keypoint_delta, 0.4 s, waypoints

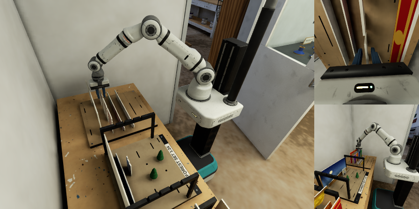R -323 680 897, 0 100 0, -89 0 -45, 26. Base. Camera 816, 4 63 77, 100 -6 0

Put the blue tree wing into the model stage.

R501500500478500490520500512 B500500500
